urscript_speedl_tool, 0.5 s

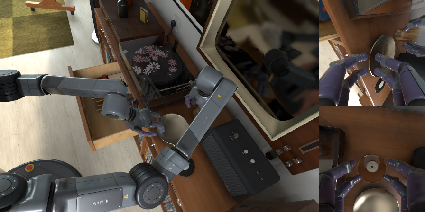R 295 744 472, 16 98 10, 56 -1 -83, 82, tips 22 -51 176, 22 50 176, -22 39 175, -22 -39 175. L 93 765 366, 68 73 8, 73 -68 9, 18, tips 22 16 175, 22 -21 175, -22 -19 175, -22 16 175. Camera 965, 11 84 54, 99 -14 0

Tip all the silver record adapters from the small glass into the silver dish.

speedl(in_tool([0.003, 0.002, 0.005, 0.13, 0.58, -0.14]), a=5) # right
rq_move(102) # right
set_thumb([0.000, 0.004, 0.001]) # right
set_index([0.000, -0.003, -0.001]) # right
set_middle([0.000, 0.006, 0.000]) # right
set_ring([0.000, -0.006, 0.000]) # right
speedl(in_tool([-0.002, -0.074, -0.155, 0.00, 0.00, 0.00]), a=5) # left
rq_move(227) # left
set_thumb([0.000, 0.000, 0.000]) # left
set_index([0.000, 0.008, 0.000]) # left
set_middle([0.000, 0.006, 0.000]) # left
set_ring([0.000, 0.003, 0.000]) # left
